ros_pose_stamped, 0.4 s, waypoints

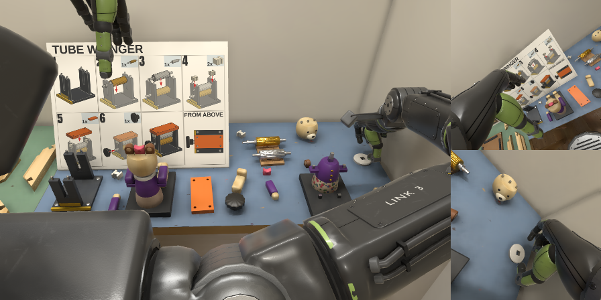R 518 -576 35, 1 -14 -99, 100 2 0, 33, tips 15 14 110, 15 80 113, 6 43 74, -10 40 66, -21 39 59. L 355 -63 361, 0 0 -100, -100 0 0, 96, tips 15 12 123, 21 -106 124, 4 -106 125, -13 -107 122, -28 -104 102. Camera -109 -205 546, 78 -3 -62, -4 -100 0
right_pose: {position: {x: 0.5176, y: -0.5759, z: 0.0350}, orientation: {x: 0.697, y: 0.713, z: -0.050, w: 0.053}}
right_gripper: {position: 0.0326}
right_thumb: {thumb_x: 0.0151, thumb_y: 0.0141, thumb_z: 0.1102}
right_index: {index_x: 0.0152, index_y: 0.0802, index_z: 0.1133}
right_middle: {middle_x: 0.0059, middle_y: 0.0433, middle_z: 0.0743}
right_ring: {ring_x: -0.0102, ring_y: 0.0399, ring_z: 0.0660}
right_little: {little_x: -0.0213, little_y: 0.0388, little_z: 0.0594}
left_pose: {position: {x: 0.3555, y: -0.0633, z: 0.3610}, orientation: {x: -0.707, y: 0.707, z: 0.001, w: 0.000}}
left_gripper: {position: 0.0960}
left_thumb: {thumb_x: 0.0150, thumb_y: 0.0120, thumb_z: 0.1231}
left_index: {index_x: 0.0211, index_y: -0.1056, index_z: 0.1242}
left_middle: {middle_x: 0.0040, middle_y: -0.1062, middle_z: 0.1253}
left_ring: {ring_x: -0.0126, ring_y: -0.1069, ring_z: 0.1215}
left_little: {little_x: -0.0282, little_y: -0.1044, little_z: 0.1022}

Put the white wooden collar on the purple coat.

right_pose: {position: {x: 0.5177, y: -0.5766, z: 0.0330}, orientation: {x: 0.697, y: 0.713, z: -0.050, w: 0.053}}
right_gripper: {position: 0.0336}
right_thumb: {thumb_x: 0.0153, thumb_y: 0.0128, thumb_z: 0.1097}
right_index: {index_x: 0.0152, index_y: 0.0804, index_z: 0.1105}
right_middle: {middle_x: 0.0059, middle_y: 0.0432, middle_z: 0.0737}
right_ring: {ring_x: -0.0103, ring_y: 0.0408, ring_z: 0.0663}
right_little: {little_x: -0.0212, little_y: 0.0397, little_z: 0.0598}
left_pose: {position: {x: 0.3554, y: -0.0634, z: 0.3610}, orientation: {x: -0.707, y: 0.707, z: 0.000, w: 0.000}}
